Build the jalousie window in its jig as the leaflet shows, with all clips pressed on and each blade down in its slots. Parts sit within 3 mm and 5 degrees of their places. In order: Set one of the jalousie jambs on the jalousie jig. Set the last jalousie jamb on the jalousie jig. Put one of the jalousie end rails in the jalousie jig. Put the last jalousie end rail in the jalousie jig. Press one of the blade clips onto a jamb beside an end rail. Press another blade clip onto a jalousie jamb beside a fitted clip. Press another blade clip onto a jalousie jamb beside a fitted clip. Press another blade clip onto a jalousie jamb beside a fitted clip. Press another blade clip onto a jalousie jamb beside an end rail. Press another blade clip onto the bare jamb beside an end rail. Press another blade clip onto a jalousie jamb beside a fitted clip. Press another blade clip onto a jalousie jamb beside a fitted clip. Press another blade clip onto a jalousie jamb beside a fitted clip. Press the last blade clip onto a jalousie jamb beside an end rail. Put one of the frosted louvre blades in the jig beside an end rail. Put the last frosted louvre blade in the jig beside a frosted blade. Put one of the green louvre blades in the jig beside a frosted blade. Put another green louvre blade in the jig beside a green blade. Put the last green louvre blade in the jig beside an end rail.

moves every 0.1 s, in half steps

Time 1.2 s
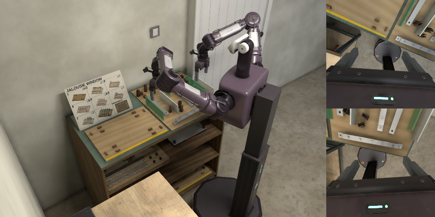C539 R562782682500600500560500580110e636691692 L491776623500600500560500580110e506702550

R503498499 L503498499
R503494499 L503494499
R501482498e494482499 L501482498e500484504
R501466498e493466501 L502466496e498468504
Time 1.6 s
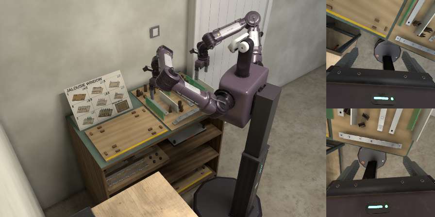C539 R562779682500600500560500580110e636689692 L491774623500600500560500580110e506700550

R503452497e496456500 L503452497e500458504
R503448497e496456498 L503450497e501456507
R503450497e495456498 L503450499e501456507
R501456498e494458499 L501456498e499458506
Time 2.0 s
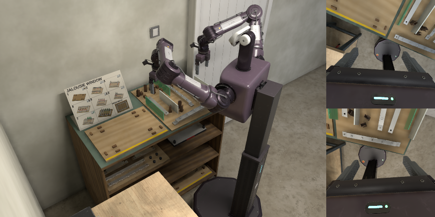C539 R563768682500600500560500580110e636679692 L491763623500600500560500580110e506690550

R501460498e493460501 L501460498e499460506
R501462498e493460501 L501460498e499462506
R503468499e492462503 L503466499e498464505
R503480499e489472504 L503482497e496476505
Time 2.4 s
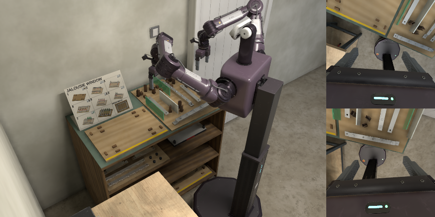C539 R562761682500600500560500580110e636670692 L491755623500600500560500580110e506682550

hold
hold
hold
hold
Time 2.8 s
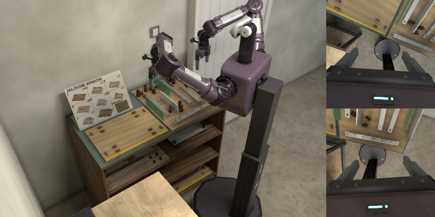C539 R562761682500600500560500580110e635669692 L491755623500600500560500580110e505681550

R503498497
hold
R501500503501498503500
R498500510499498506500
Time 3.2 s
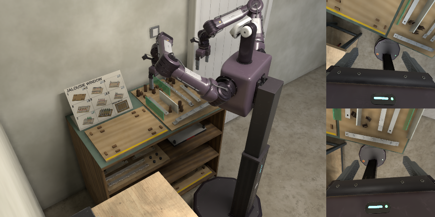C539 R562761682499600500559501581110e636669692 L491755623500600500560500580110e505681550

R495502515498496510500
R495504522499494513500
R494504528501492518500
R494506533502490521500 L503498499
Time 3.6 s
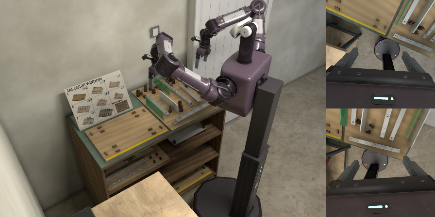C539 R560762688487599499554508584110e642673695 L491755623500600500560500580110e505681550

R491508535500490524500
R489510539501490527500
R489512541505488528500
R489514541507490529500
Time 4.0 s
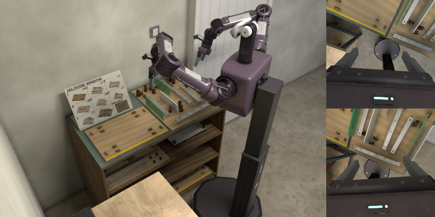C539 R558765696470595499545515588110e653682700 L491755623500600500560500580110e505680550

R488516538508490532500
R487518536509492534500
R487518534512494533500
R485520528514494532500
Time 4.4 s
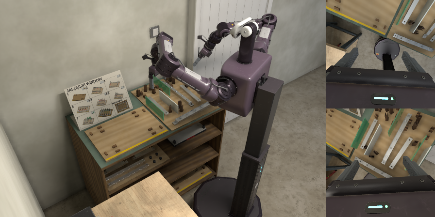C539 R554770706445583503534519592110e666699704 L491755623500600500560500580110e505681550

R484520521514496532500
R482522516515500531500
R481520509516502529500
R481520503515504526500e521590487
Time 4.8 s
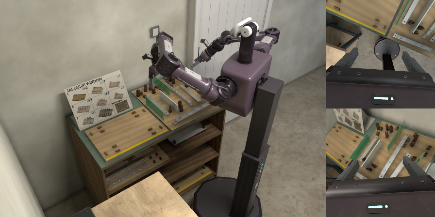C539 R550775710427568512530516594110e675721703 L491755623500600500560500580110e505680550

R482518496514506524500e518592484
R481514489513506521500e509592480
R479514482512506516500e498588479
R481514479510508513500e493586477
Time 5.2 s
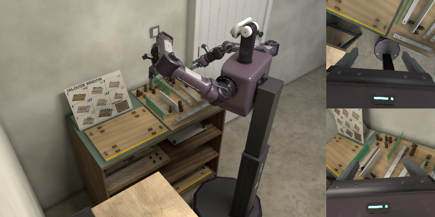C539 R545779708419555521532511594110e677742699 L491755623500600500560500580110e505680550

R480510476508508512500e488584473
R480506471507506510500e484580471
R481504468506506507500e480572471
R483502469505506504500e477564472
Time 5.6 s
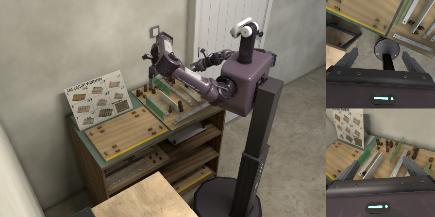C539 R540780702417549528537509593110e675759692 L491755623500600500560500580110e505680550

R486500472503504503500e476556474
R487500475503504503500e479548478
R489498475e480540480
R492498479e481530483
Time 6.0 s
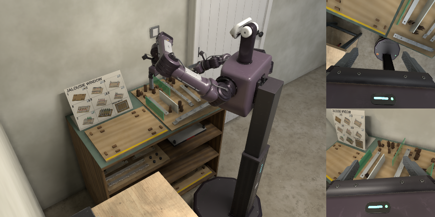C539 R537780697417547531539508592110e671769687 L491755623500600500560500580110e506681550

R496498485e485520489
R498498490500502500500
hold
hold
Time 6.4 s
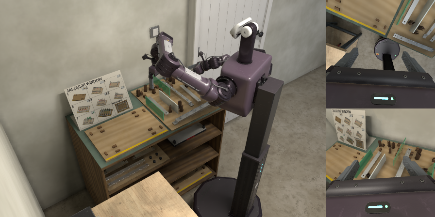C539 R536780696418547532540508592110e669772686 L491755623500600500560500580110e505681550

hold
hold
hold
R504498495
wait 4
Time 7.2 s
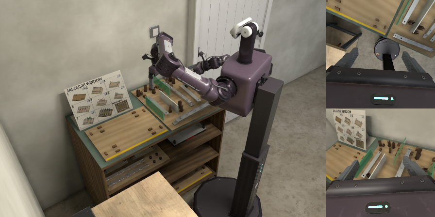C539 R537780695418547531540508592110e669771686 L491755623500600500560500580110e505681550

R499500497
R496500494497498501500
R491502492496498500500e483502510
R485502489494500499500e475500517
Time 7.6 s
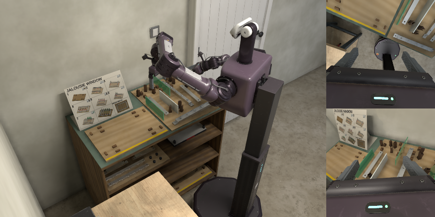C539 R535781694418548530539510592110e668772686 L491755623500600500560500580110e505681550

R481504487490500498500e470500519
R480504485490498498500e464498521
R479504484488500497500e460498526
R478504486489500495500e453494527
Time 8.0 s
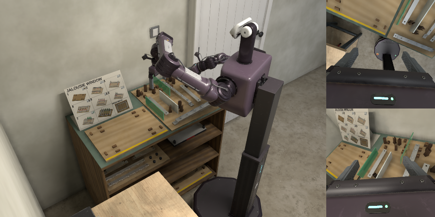C539 R530782692418551526539516591110e661771691 L491755623500600500560500580110e505681550

R476504490490500493500e450490528
R477504492490502493500e450486530
R480504496490506493500e447478531
R482502501491508492500e446474533
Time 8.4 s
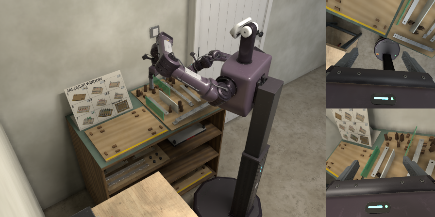C539 R525783691422557524542521588110e651768698 L491755623500600500560500580110e505681550

R485500509493508490500e445470530
R489496515496510489500e448466529
R492492523498512490500e450462528
R494490528500514491500e452460525
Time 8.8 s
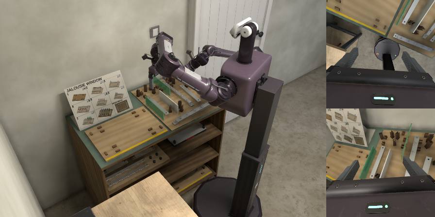C539 R522783694428564527550521584110e640760705 L491755623500600500560500580110e505680550

R498488534501516492500e457458523
R503482538503518493500e463456521
R506480540505518493500e466458518
R507478538504516495500e474460515
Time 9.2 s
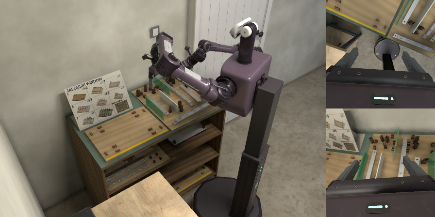C539 R522779704437567539563516576110e633750710 L491755623500600500560500580110e506681550

R508478536503516497500e476464509
R508478532503516497500e478468510
R508480527505512498500e482476505
R506484520505508498500e486484502
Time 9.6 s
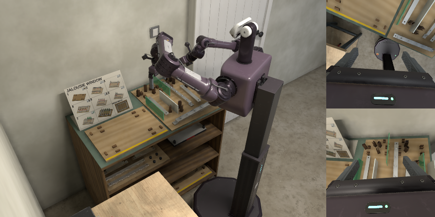C539 R523775711442567547571513570110e629743712 L491755623500600500560500580110e505680550

R505490513503506499500e490488502
R505494504
hold
hold
hold
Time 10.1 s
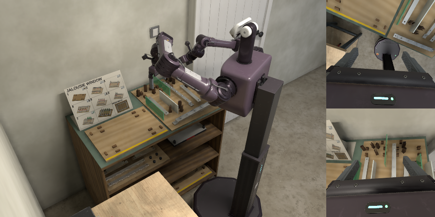C539 R524774713443566549572512568110e629741712 L491755623500600500560500580110e506681550

hold
hold
R499496497
hold
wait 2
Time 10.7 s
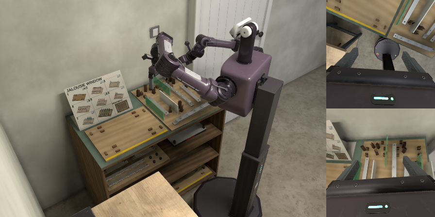C539 R523774713443566549572512568110e628741712 L491755623500600500560500580110e506681550

R506512485498492499460 L499508493503504503500
R509530469499480497460 L493518486507508510500e499500478
R514552454501464494460 L491530476511512514500e501500457
R520570439500452489460 L487540470514516517500e495516441
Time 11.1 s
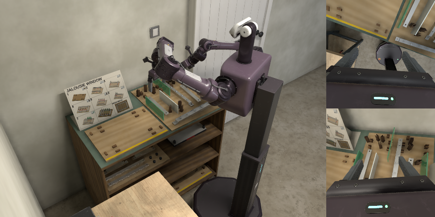C539 R525781707439568539562510578089e636743712 L489759621494600505564500577110e506681544

R527580433500446485460 L484548467518520519500e490534432
R530582432502444481470 L483550469520520520500e487550425
R531584435504444476500 L481550468521520518500
R533584440504446471500 L481550470522522519500
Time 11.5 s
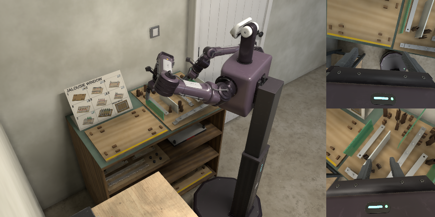C539 R532802691440579512520501598044e644745711 L485772613481595523577500564110e504691526

R538584444506448467500 L482550470522522519500e506578413
R540580448508450466500 L487550470523520517500e513598410
R543578451511452465500 L488548468524520515500e529602410
R543578456512452464500 L486548468524520515500e547586414
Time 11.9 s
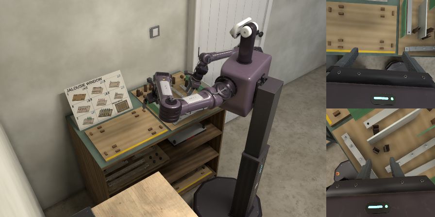C539 R541820680461592498481494598044e638748710 L481783607475587543586499551110e507711506

R545574458510454463500 L487544470522518514500e553570425
R547570464511456461500 L489538475521518511500
R544564469512460464500e422502488 L495530481516514509500
R539558476510464467500e422486490 L497518488510508507500
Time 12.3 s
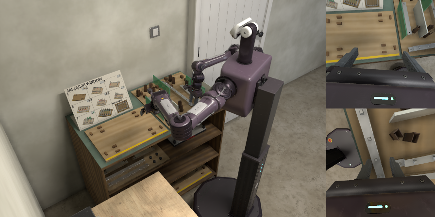C539 R549834673486599497452496588044e623752708 L479791602474578557591500541110e519724492

R531544485509472475500e436484492 L500506496505504502500
R522526490506482485500e455486493
R513510495503492493500e476492496
R507502499501498498500e490498498
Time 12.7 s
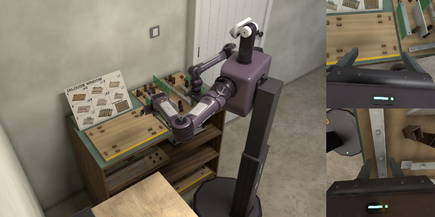C539 R553841670500600501439500579044e613749707 L478792601475577559592500540110e521725490

L504498500
hold
hold
hold
R501500503 L504498500
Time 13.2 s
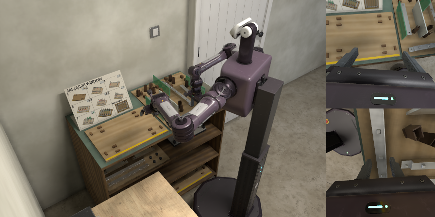C539 R553841670500600501439500579044e613749707 L478792601475577559592500540110e521725490

R503500503
hold
L504498500
L504498500
hold
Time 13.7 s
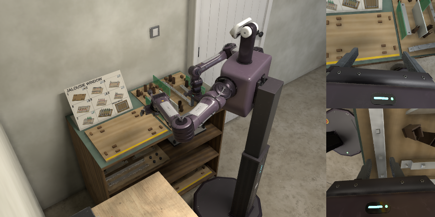C539 R553841671500600500439500579044e613749707 L478792601475577559592500540110e521725490

R502510501
R502528501498498499500
R504538502
R504534502499500502500
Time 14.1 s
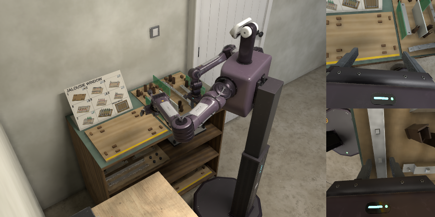C539 R553847671501600500438501579044e613751706 L478792601475577559592500540110e521725490

R503526499
R503524499
R503520499
hold
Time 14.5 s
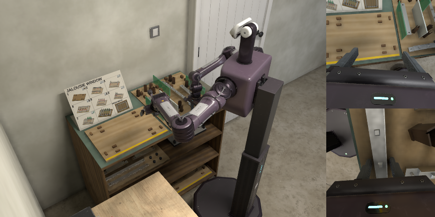C539 R553852671500600500439500579044e613754705 L478792601475577559592500540110e521725490

hold
R503498499500500500460
R502498501500500500460
R502498501500500500460
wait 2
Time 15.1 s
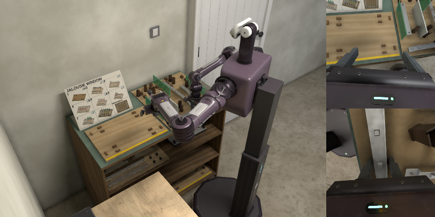C539 R553852671500600500439500579033e613754705 L478792601475577559592500540110e521725490

R504500500500500500467
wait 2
R503498499
R503488499
R502474501
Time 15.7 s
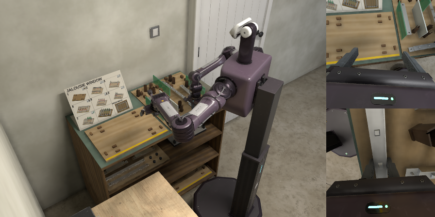C539 R554851671500600500439500579030e613753705 L478792601475577559592500540110e521725490

R502460501
R502452501
R502458501e496474509
R502470501e492474508
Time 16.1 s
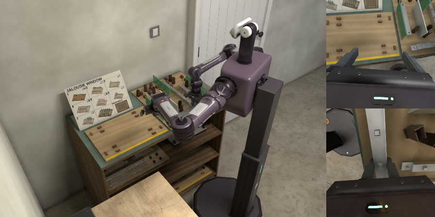C539 R553842671500600500439500579030e613749707 L478792601475576559592500540110e521725490

hold
R504494500
hold
R502498501
R502496501
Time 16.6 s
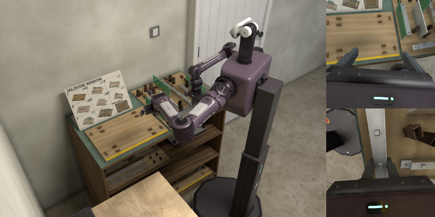C539 R553841671500600500439500579030e613747707 L478792601475577559592500540110e521725490

R502486501e494484504
R502472501e490470507
R503458499e490458509
R503450499e492454509
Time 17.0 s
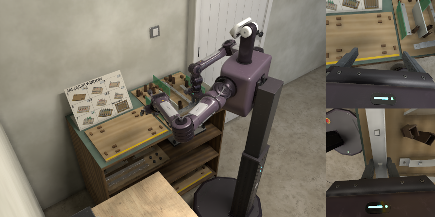C539 R553836671500600500439500579030e612742709 L478792601475577559592500540110e521725490

R503456499e494460508
R503470499e494474504
Re495484502
R502494501
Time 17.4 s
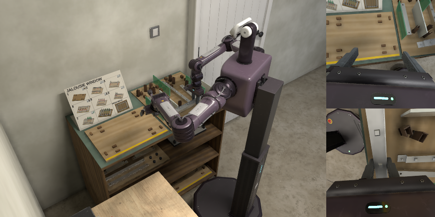C539 R553829671500600500439500579030e611735710 L478792601475577559592500540110e521725490

hold
hold
hold
B501502505
B503505515
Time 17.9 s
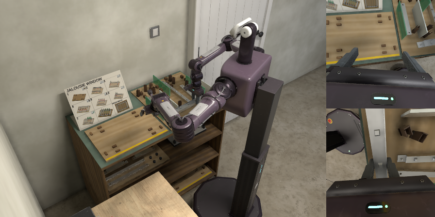C539 R553829671500600500438500579030e610735710 L478792601475577559592500540110e521725490

B505509526
B507513535
B509517544
B510520553
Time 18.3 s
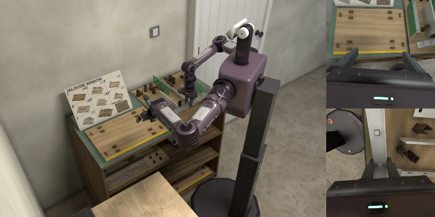C539 R539829661500600499430500572030e591735706 L472792584468577556587500550110e526725478

B511523560
B513525566
B514526571
B514528574
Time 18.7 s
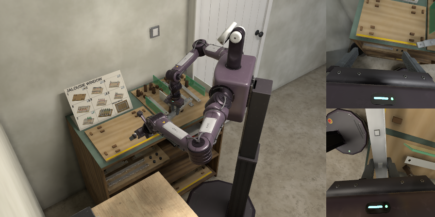C539 R514829638500600500417500556030e556735693 L464792549458577548575500566110e539725456

B514529577
B514529578
B514529578
B514529575
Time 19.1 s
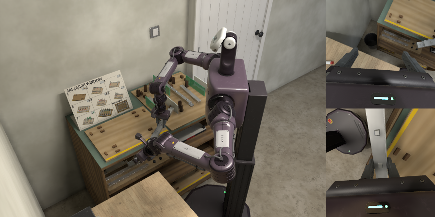C539 R491829605501600500406501535030e520735668 L464792506447577537557500582110e559726434

B513527572
B512525567
B511523562
B511520555
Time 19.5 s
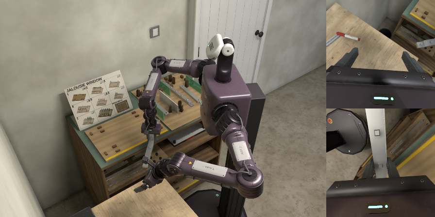C539 R480829576500600500401500517030e493735640 L472792474441577527541500591110e581726420

B509517546
B507514537
B506510528
B504506518
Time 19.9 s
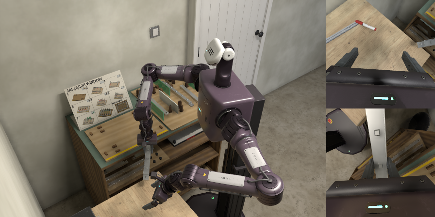C539 R475829554500600500400500503030e481735622 L481792452438576518528500596110e594725413

hold
hold
hold
hold
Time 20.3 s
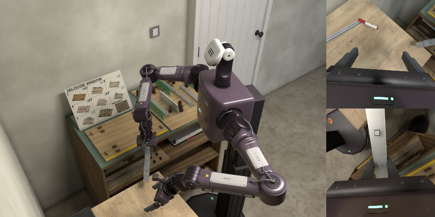C539 R475829551500600500400500501030e480735620 L482792449438577517526500596110e596725413

hold
hold
R497496497497502501500 L502498501
R476486474489508506500
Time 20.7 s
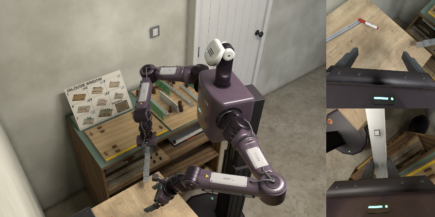C539 R474829550500600500400500501030e480735620 L482792449438577517526500597110e596725413

R439466434474520515500
R397434391459536528500e499508493
R366400371449548541500e499512488
R369384386450550544500e497508481
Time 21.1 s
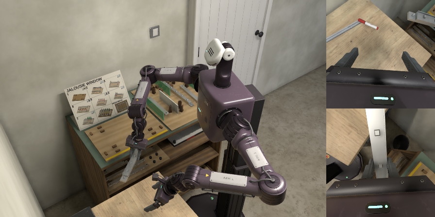C539 R453816529477594475406485529030e480736619 L482792449438577517526500596110e596725413

R394390418461544540500e495502476
R429416453476532531500e494502478
R463450479487518519500
R489480495
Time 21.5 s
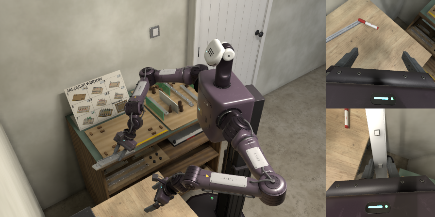C539 R436798516450580466421474555030e478737615 L482792449438577517526500596110e596725413

hold
hold
hold
R501498503
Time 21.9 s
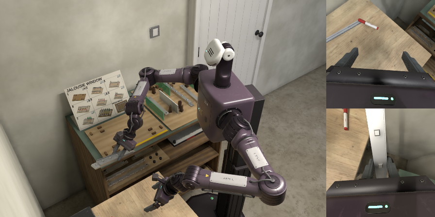C539 R435798516449579466421473555030e478736615 L482792449438577517526500596110e596725413

hold
hold
R500492500497502501500
R495486491
R492480483496504498500e496508479
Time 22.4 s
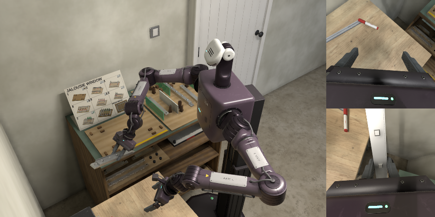C539 R434796515449579466422474556030e478736614 L482792449438577517526500596110e596725413

R487472479495506498500e497516477
R483468479495508498500e497514472
R480464480494510499500e497514472
R479460482492510499500e499516467
